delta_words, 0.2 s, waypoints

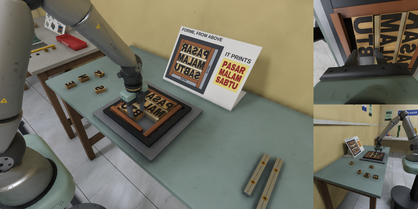R -92 534 571, 0 100 0, 67 0 74, 53. Base. Camera 587, -1 66 75, 100 1 0

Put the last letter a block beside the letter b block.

R left 5 up 18 away 7 cw 1
